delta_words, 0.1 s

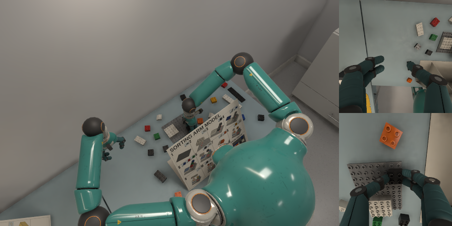R 15 1101 551, 0 100 0, 56 0 -83, 25, tips 0 -21 145, 12 21 146, -12 21 146. L -323 868 332, 0 100 0, 81 0 59, 49, tips 0 34 145, 12 -32 146, -12 -32 146. Base. Camera 1932, -8 86 51, 100 9 0

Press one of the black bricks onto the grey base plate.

R right 1 down 11 tipaway 0 close 15t500525488i500480493m500478492 L right 0 open 1t500500500i500500500m500500500 B500500500
